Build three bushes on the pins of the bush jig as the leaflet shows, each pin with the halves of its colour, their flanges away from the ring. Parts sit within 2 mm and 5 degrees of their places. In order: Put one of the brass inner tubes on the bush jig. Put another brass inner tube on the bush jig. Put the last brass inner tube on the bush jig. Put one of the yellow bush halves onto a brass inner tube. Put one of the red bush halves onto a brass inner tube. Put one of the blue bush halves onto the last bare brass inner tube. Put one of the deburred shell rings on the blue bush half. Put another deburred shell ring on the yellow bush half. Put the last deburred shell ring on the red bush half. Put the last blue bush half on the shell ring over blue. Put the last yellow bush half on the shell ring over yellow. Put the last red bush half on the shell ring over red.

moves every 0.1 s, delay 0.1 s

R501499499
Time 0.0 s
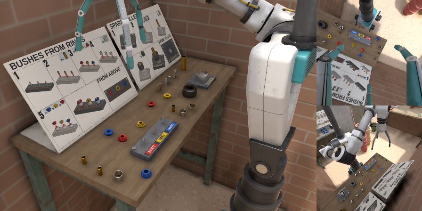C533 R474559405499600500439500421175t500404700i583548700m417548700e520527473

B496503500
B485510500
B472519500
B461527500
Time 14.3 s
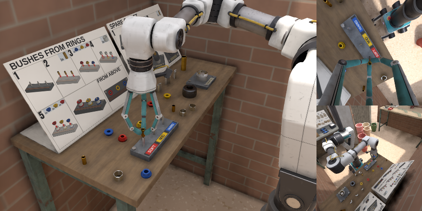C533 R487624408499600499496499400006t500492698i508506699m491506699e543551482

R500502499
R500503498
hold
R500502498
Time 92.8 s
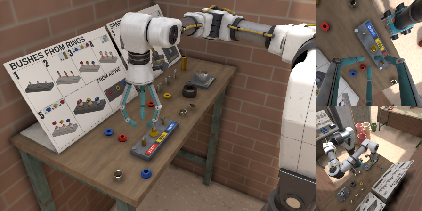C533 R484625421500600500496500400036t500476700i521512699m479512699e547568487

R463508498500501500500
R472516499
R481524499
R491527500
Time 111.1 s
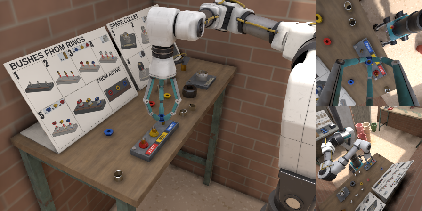C533 R501623427499600500500500400018t500484700i512508701m488509700e559563497

R505506520
R504507514501502500500
R502506508
R501504504500501500500
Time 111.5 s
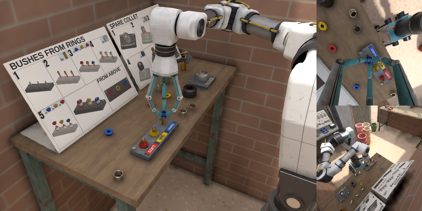C533 R503625434499600500496500400018t500484700i512508701m488509700e565564501

R501502502500501500500
hold
hold
R500499498
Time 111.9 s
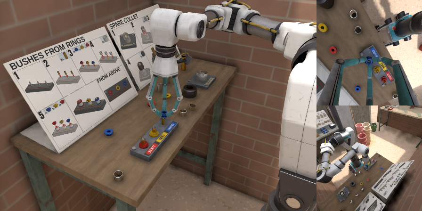C533 R503626435499600500495500400018t500484700i512508701m488509700e566565501

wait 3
R499500498
R498501498
R498503498
R499504499
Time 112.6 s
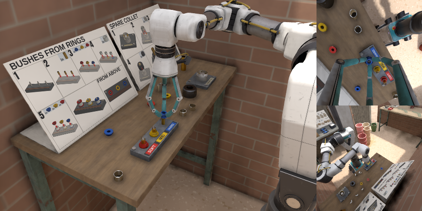C533 R503626435499600500495500400018t500484700i512508701m488509700e566565501

R500504499
R500504499
hold
R500502499
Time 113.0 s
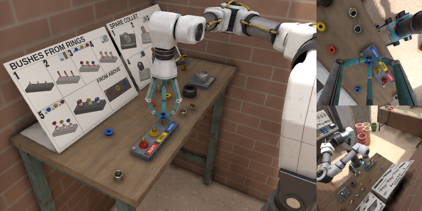C533 R503628435499600500495500400018t500484700i512508701m488509700e566566501

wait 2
R500500499
hold
R500500498
R500500498
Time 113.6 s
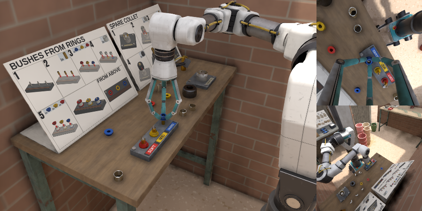C533 R503629435499600500495500400018t500484700i512508701m488509700e566567501

R500501498
R500501499
R500502499
R500502499
